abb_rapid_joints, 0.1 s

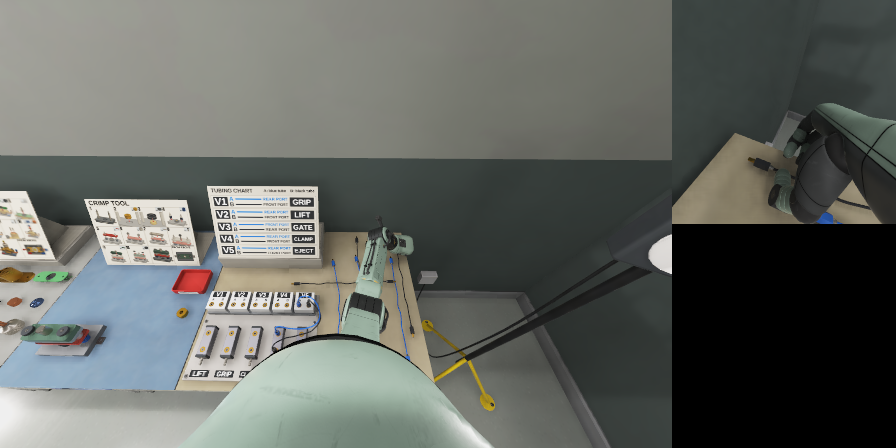R joints 16 31 50 -37 -57 96, 735 -286 23, 38 -1 -93, -2 -100 0, 9, tips 22 36 128, 23 76 131, 8 52 89, -14 49 80. Torso joints 705. Base. Head 0 49. Camera 108 0 903, 66 0 -75, 0 -100 0
MoveAbsJ [16.1,31.5,50.5,-37.1,-57.0,96.2], vmax, fine, tool0;
g_MoveTo 8.7;
Set_thumb [22.0,36.4,128.3];
Set_index [23.4,76.3,130.6];
Set_middle [8.3,52.1,89.3];
Set_ring [-13.7,48.7,79.5];
Set_torso [705.0];
Set_base [0.0,0.0,0.0];
Set_head [0.1,48.8];

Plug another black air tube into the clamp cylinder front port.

MoveAbsJ [16.2,33.2,44.6,-38.3,-53.5,98.8], vmax, fine, tool0;
g_MoveTo 9.0;
Set_thumb [22.1,36.4,128.3];
Set_index [23.2,76.5,130.4];
Set_middle [8.3,52.1,89.5];
Set_ring [-13.8,48.7,79.6];
Set_base [0.2,0.0,0.0];
